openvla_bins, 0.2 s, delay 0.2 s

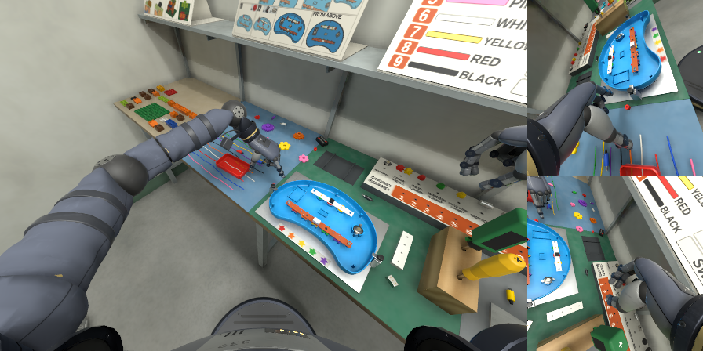R 419 1 352, 0 66 75, -10 -75 65, 19, tips 15 29 124, 24 64 125, 6 63 125, -10 40 66, -21 39 60. L 11 -14 633, 0 66 75, -96 -22 20, 69, tips 16 10 124, 16 -106 124, 6 -44 74, -10 -39 65, -21 -38 58. Base. Head 0 49. Camera 532, 0 -66 -75

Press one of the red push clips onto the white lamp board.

128 128 128 128 128 128 49 128 128 128 128 128 128 128 128 128 128 128 128 128 128 128 129 130 129 128 123 121 133 128 119 127 128 135 129 128 128 128 128 127 129 128 128 128 128 128 128 128 128
